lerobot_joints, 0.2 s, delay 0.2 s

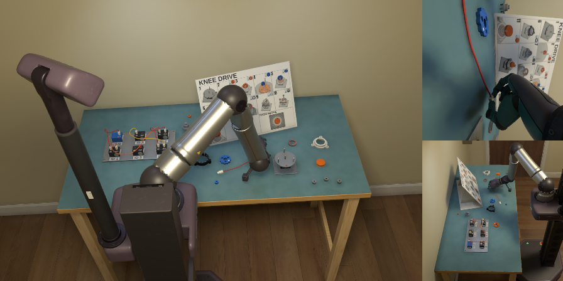R joints 50 66 -7 99 -55 -55 -39, 473 -382 19, 46 -57 -69, 82 57 7, 2, tips 17 34 106, 19 57 108, 7 45 66, -10 42 59, -21 41 53. Torso joints 794. Base. Camera -791 -227 1429, 69 4 -72, -1 -100 -7
{"j1.pos": 49.5, "j2.pos": 66.1, "j3.pos": -7.4, "j4.pos": 99.3, "j5.pos": -54.6, "j6.pos": -55.3, "j7.pos": -38.6, "grip.pos": 2, "thumb_x.pos": 17.5, "thumb_y.pos": 34.2, "thumb_z.pos": 106.0, "index_x.pos": 18.9, "index_y.pos": 57.2, "index_z.pos": 108.0, "middle_x.pos": 6.8, "middle_y.pos": 44.6, "middle_z.pos": 65.6, "ring_x.pos": -9.8, "ring_y.pos": 42.1, "ring_z.pos": 58.6, "little_x.pos": -21.3, "little_y.pos": 40.8, "little_z.pos": 53.2, "t1.pos": 794.1, "forward.pos": 0.0, "left.pos": 0.0, "turn_left.pos": 0.0}

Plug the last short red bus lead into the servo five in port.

{"j1.pos": 49.6, "j2.pos": 69.1, "j3.pos": -7.3, "j4.pos": 97.1, "j5.pos": -53.8, "j6.pos": -55.7, "j7.pos": -39.4, "grip.pos": 0, "thumb_x.pos": 17.5, "thumb_y.pos": 35.2, "thumb_z.pos": 105.0, "index_x.pos": 19.4, "index_y.pos": 54.1, "index_z.pos": 106.1, "middle_x.pos": 6.8, "middle_y.pos": 44.6, "middle_z.pos": 65.8, "ring_x.pos": -9.9, "ring_y.pos": 42.1, "ring_z.pos": 58.6, "little_x.pos": -21.7, "little_y.pos": 40.8, "little_z.pos": 52.4, "t1.pos": 794.1, "forward.pos": 0.0, "left.pos": 0.1, "turn_left.pos": 0.0}
